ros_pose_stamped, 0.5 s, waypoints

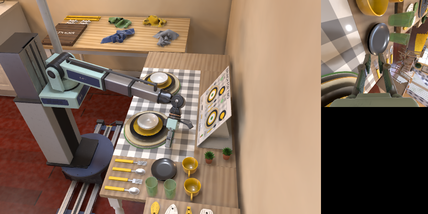R 724 -346 93, -15 -71 -69, -14 -68 72, 19. Camera 855 -1214 1181, -13 72 -68, 99 14 -4
pose: {position: {x: 0.7241, y: -0.3456, z: 0.0932}, orientation: {x: 0.915, y: -0.097, z: -0.043, w: 0.390}}
gripper: {position: 0.0190}

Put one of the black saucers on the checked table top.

pose: {position: {x: 0.7379, y: -0.3682, z: 0.0865}, orientation: {x: 0.908, y: -0.106, z: -0.048, w: 0.402}}
